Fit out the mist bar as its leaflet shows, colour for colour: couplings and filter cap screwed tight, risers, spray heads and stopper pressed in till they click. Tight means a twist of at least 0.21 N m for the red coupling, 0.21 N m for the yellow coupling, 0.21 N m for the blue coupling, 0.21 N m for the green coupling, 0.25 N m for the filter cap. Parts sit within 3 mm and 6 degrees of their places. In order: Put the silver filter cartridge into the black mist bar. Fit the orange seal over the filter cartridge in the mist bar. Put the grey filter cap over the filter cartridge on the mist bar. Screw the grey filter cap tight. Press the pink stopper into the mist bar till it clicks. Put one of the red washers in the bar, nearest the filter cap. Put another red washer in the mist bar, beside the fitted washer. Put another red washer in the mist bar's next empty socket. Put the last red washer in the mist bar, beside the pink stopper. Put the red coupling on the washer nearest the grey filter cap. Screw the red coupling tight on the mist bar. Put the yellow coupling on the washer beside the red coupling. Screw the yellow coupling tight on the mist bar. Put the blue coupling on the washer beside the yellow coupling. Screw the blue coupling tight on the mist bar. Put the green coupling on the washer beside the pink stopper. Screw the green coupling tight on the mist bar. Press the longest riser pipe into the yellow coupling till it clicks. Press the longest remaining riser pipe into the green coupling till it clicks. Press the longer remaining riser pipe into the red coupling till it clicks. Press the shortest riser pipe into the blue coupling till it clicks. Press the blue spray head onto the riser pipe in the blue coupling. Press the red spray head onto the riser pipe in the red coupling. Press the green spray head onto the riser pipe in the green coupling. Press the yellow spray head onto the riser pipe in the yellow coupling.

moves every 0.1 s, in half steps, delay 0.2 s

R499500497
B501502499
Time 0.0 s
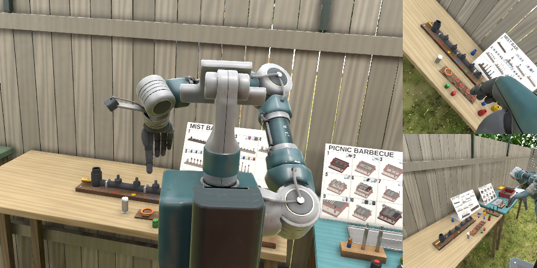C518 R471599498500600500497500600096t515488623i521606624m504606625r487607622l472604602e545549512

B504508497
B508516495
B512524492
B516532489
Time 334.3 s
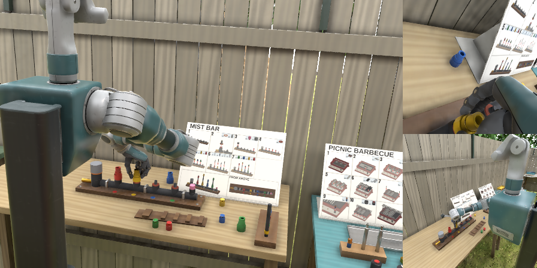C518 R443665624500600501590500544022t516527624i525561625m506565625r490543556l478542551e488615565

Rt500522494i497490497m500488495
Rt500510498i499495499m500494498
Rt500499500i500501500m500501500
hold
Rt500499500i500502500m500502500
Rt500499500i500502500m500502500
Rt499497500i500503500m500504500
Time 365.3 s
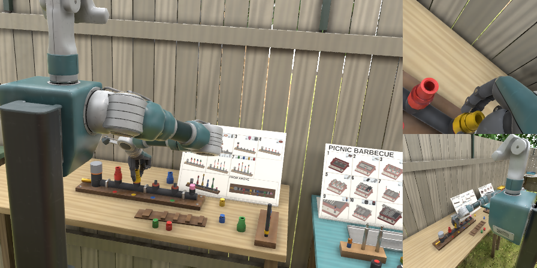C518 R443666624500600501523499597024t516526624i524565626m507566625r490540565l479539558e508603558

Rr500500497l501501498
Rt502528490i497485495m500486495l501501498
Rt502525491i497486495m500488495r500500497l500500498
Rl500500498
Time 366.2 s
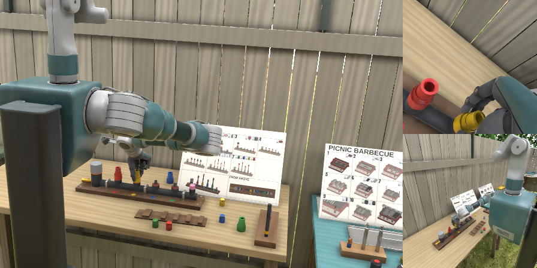C518 R443666624501600500525500597023t516528624i524565625m506566625r490541558l479540552e508603558

R499498497500524500500t504532487i497483494m499484493
R501498498500524500500t505535485i497481493m499482492r500501499l500501499
R501498498500526500500t506535485m499481492
R502498496501526498500t508535485r500501499
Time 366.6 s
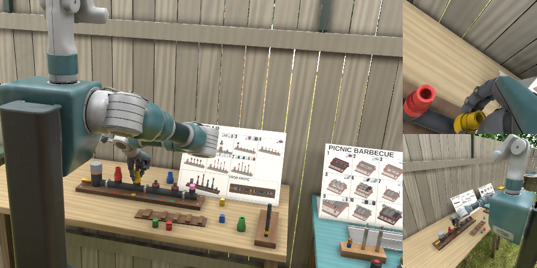C518 R442666624500600500539500592022t513528624i524564625m507567625r490542556l479541552e505605559

R502498496501526498500i497483494
R502498496498526499500e483504512
R502498496498526499500e482504513
R503500495498526499500t513535485m498480491e481506511
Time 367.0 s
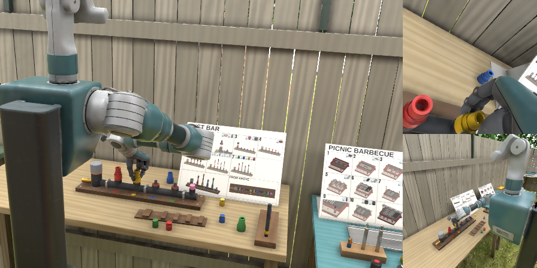C518 R442666624500600501554499584021t510528624i525562625m507568625r490543556l478542551e501608561

R503500495500526500500
R503500495500524500500t515535485
R503500495498522499500
R503500495498518499500t516535485m498479491
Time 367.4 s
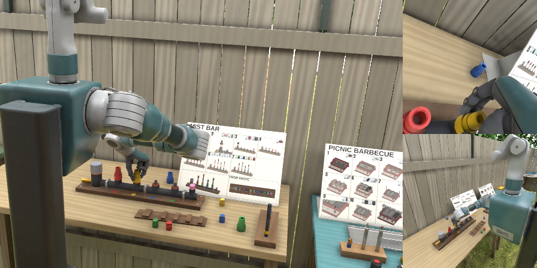C518 R442666624500600501567500574021t509529624i525561625m508568625r490543556l478542551e498609563

R503500495498512499500
R503500495498508499500t518536484
hold
hold
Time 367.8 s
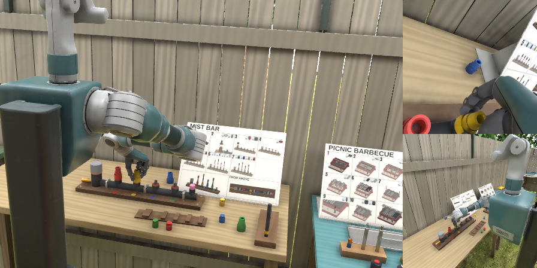C518 R442666624500600500573500568021t509529624i526561625m509568625r490543556l478542551e495610564

Rt510519494i497492497m498489496
Rt499500500i500499500m500499500
Rt499499500i500501500m500501500
Rt499499500i500502500m500501500
Rt500499500i500502500m500502500
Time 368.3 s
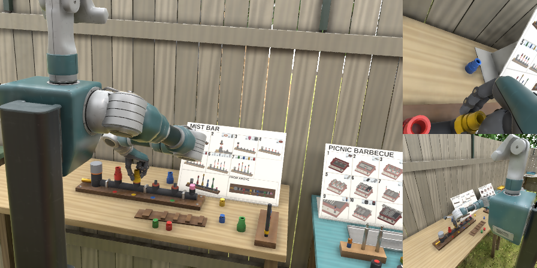C518 R442666624500600500573500568022t510528624i526562625m509569625r490543556l478542551e495610564

R500500496t500498500i500502500m500502500
Rt502492500i500509500m499508500r500500503l500499503
Rt504492500i499511499m498506499r500499504
Rt505495500i497511499m498503499r500498507l501498506
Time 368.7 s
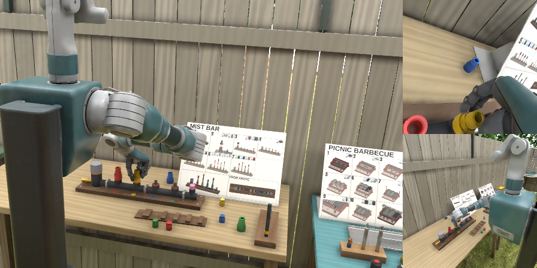C518 R443666624500600500574500567028t509525624i527565626m509571626r490543556l478542551e495610564

Ri497504500m498499500
Ri498500500r500500504l500500503
Rt501501500r500500502l500500502
Ri500498500m500499500r500500502l500500502
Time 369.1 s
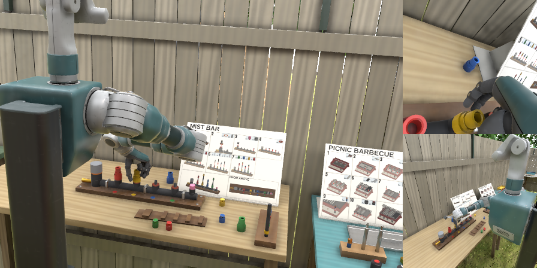C518 R443666623500600500575500567043t514518624i524577625m507576625r490541562l479540556e495611564

Rl501499502
Rr500500502l500500501
R498494499t501499500i500501500m500501500r500499501l500500501
R498486499
R498472499
R496458498
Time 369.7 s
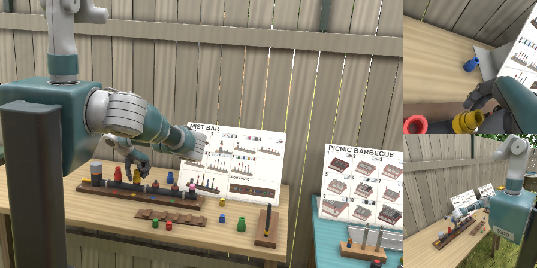C518 R443666624500600500574500567040t515519624i524574625m507575625r490541566l479539559e495610564

R499446502
R505440507e510468512
R513450518499494497500
R524468532496482491500
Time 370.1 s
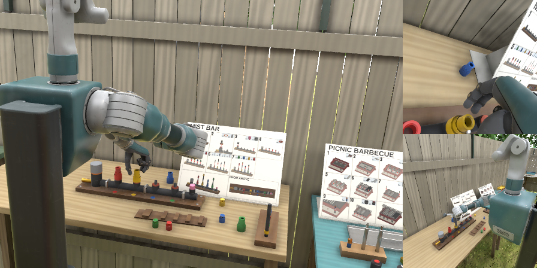C518 R443658624500600500574500567042t515518624i524575625m507575625r490540566l479539560e496608565

R533490546493472487500
R539502556492468485500
R541508561492468485500
R541510561492468485500e505474507
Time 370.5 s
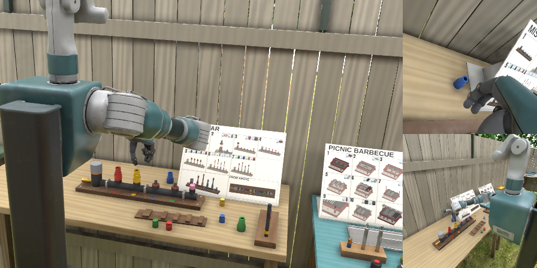C518 R448651630505600497567499575042t515518624i524575625m507576625r490540566l479539560e498601567

R541510561494468486500e503476508
R543510562494468486500e500480509
R542514559494468486500e496486509
R539518556494468486500
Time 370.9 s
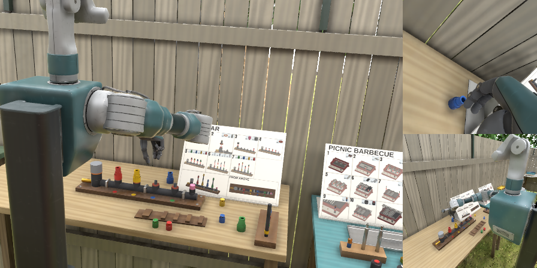C518 R457653643517598493548498588042t515518624i524575625m507576625r490540566l479539560e499596568

R536528545493472487500
R533538532496480491500
R529550519
R522556509501496498500
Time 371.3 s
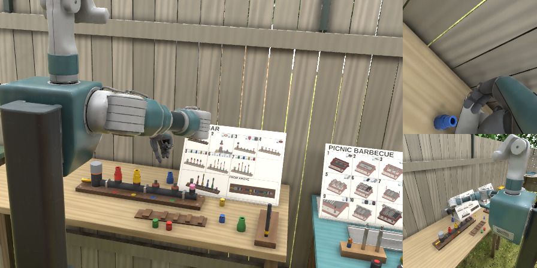C518 R467657655528596493527499596042t515518624i524575625m507576625r490540566l479539560e498594570

R515558501
R513552497
R508548497
R505542498e486516502
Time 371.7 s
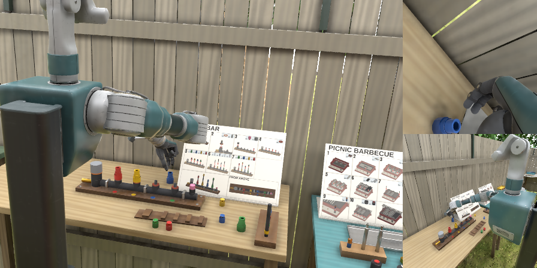C518 R472669658530595493522500597042t515518624i524575625m507576625r490540566l479539560e496599569

R500534500
R498526499
R497522496
R497514496
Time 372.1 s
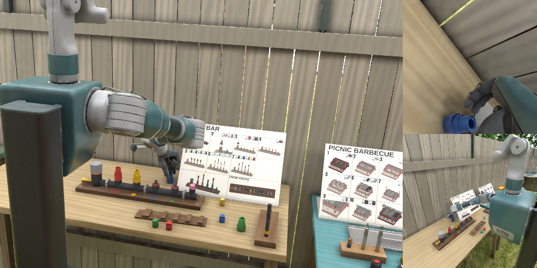C518 R474678658530595493522500597042t515518624i524575625m507576625r490540566l479539560e494602569

R498506499
hold
hold
hold
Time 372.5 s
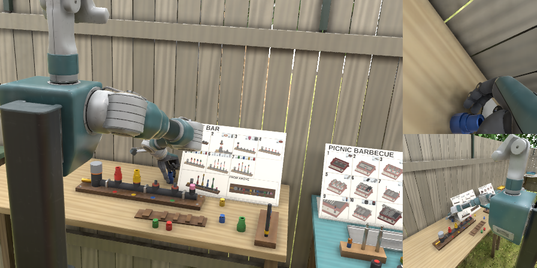C518 R474681658530595493522500597042t515518624i524575625m507576625r490540566l479539560e493604569

R497500496
hold
R495502497
hold
hold
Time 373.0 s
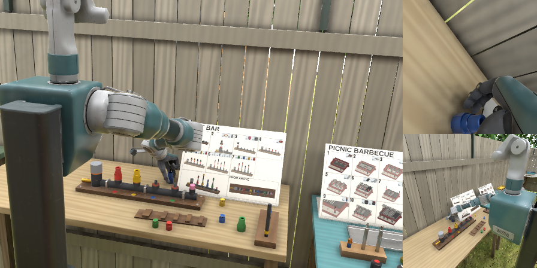C518 R474682658530595493522500597042t515518624i524575625m507576625r490540566l479539560e492604569

hold
Rt500502500i500498500m500497500
Rt500504500i500496500m500495500
Rt500504500m500495500
Rt500504500i500496500m500495500
Rt500503500i500496500m500495500
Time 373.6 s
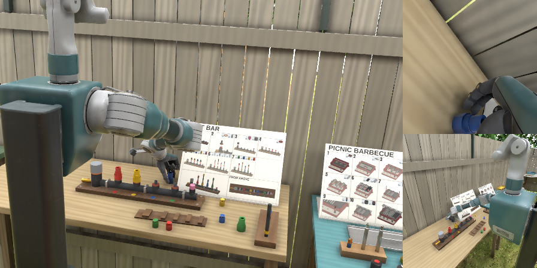C518 R473682658530595493522500597039t515520624i524574625m506573625r490540566l479539560e492604569

Rt500503500i500496500m500495500
Rt500503500i500496500m500495500
Rt500499500i500496500m500499499
Ri500496500m500500499
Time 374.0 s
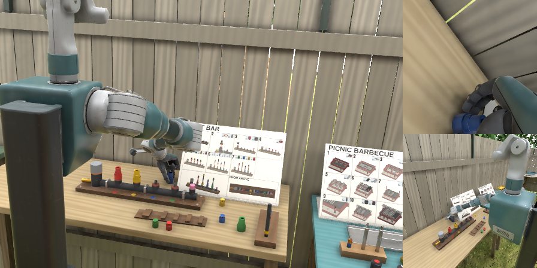C518 R473682658530595493522500597029t515523624i524569625m506567626r490540566l479539560e492604569

Ri500496500
Ri500496500
Rt500504500i500500499m500499500
Rt500509498i500499499m500497499r500501498l500500498
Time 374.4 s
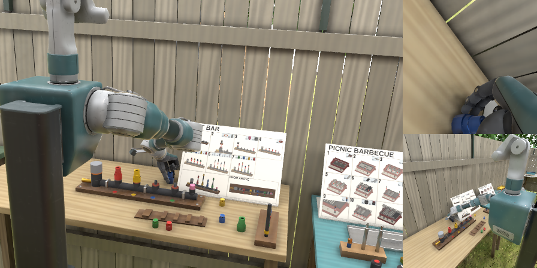C518 R473682658530595493522500597029t515522624i524565625m506567625r490540566l479539560e492604569

Rt500508499r500500497
R496490498i499497500l501500497
R495480497t501507499i499496499m500496499r500500497
R490464497t501508498r500500497l501501498
